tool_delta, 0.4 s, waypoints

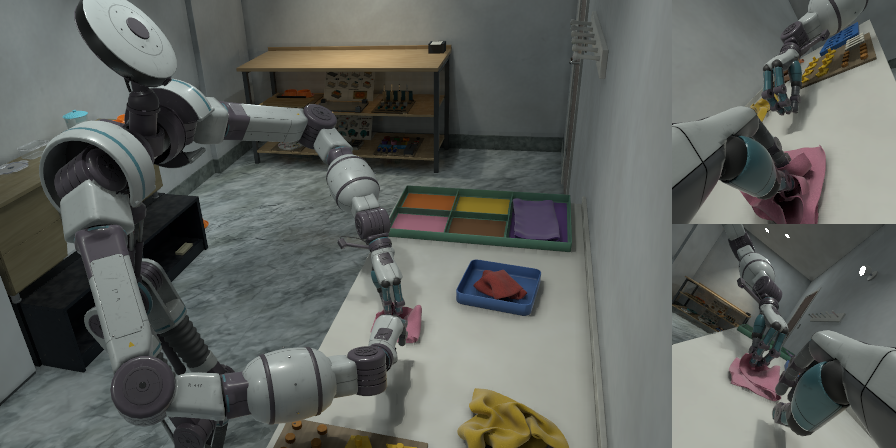R 72 962 1209, 24 81 54, 32 -59 74, 12, tips 22 42 153, 30 74 155, 6 74 154. L 76 979 1384, 7 97 -23, -30 24 92, 0, tips 22 -50 154, 31 -66 156, 6 -61 155. Base. Camera 1024, -3 45 89, 100 7 0

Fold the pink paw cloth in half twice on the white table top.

R499498498500500500499t500500500i500499500m500500500 L503496502502498491500t504465485i497524489m501510494 B500500500
